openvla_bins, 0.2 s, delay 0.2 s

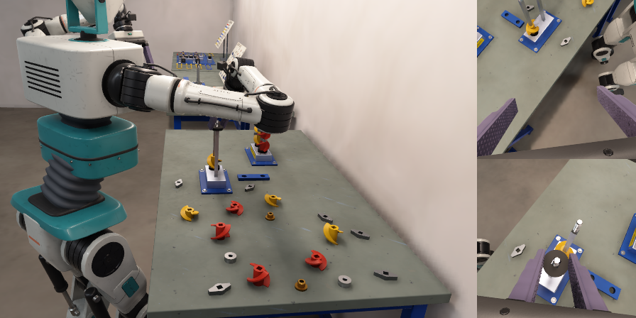R -73 -118 1365, -33 57 75, 85 -15 50, 37. L -379 -317 1516, 29 95 9, -62 26 -74, 128. Base. Camera 629, 5 -93 -37

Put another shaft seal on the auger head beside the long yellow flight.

127 158 139 128 128 128 61 128 128 128 128 128 128 255 128 128 128
